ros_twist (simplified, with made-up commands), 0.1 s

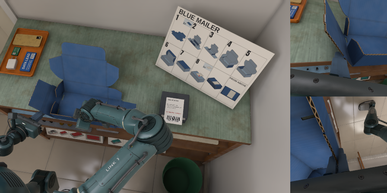R 400 -83 35, 0 43 -90, -100 -3 -2, 3. L 405 90 35, 86 -19 -48, -22 -97 0, 0. Base. Camera 156 -402 984, 40 7 -92, 19 -98 1

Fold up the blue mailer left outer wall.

right_twist: {linear: {x: 0.000, y: 0.000, z: 0.000}, angular: {x: 0.00, y: 0.00, z: 0.00}}
right_gripper: {position: 0.000}
left_twist: {linear: {x: 0.016, y: -0.030, z: 0.026}, angular: {x: 0.01, y: 0.12, z: 0.00}}
left_gripper: {position: 0.000}
cmd_vel: {linear: {x: 0.000, y: 0.000}, angular: {z: 0.00}}
